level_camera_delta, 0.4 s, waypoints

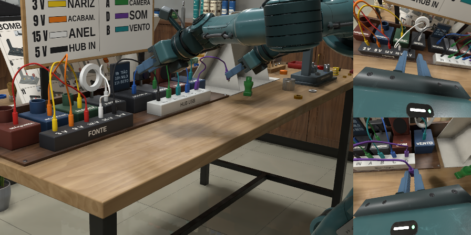R 180 273 1481, -65 59 48, 50 -14 85, 12. L -68 202 1145, -67 50 55, 64 1 77, 26. Base. Camera 385, 1 27 96, 100 -3 0

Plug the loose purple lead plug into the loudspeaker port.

R466505474500510528488 L500500500 B500500500
